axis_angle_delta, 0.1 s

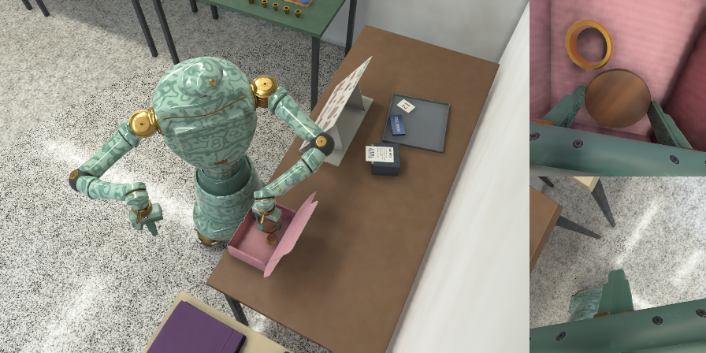R 446 -310 167, 26 0 -97, 0 -100 1, 0. L 469 122 17, 0 0 -100, -70 -71 0, 86. Base. Camera 1284 7 1715, -52 8 -85, 27 96 -7

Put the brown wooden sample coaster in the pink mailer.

right position: 0.0 0.0 0.0
left position: 0.0 0.0 0.0; gripper: 10.1
base: 0.0 0.0 0.0
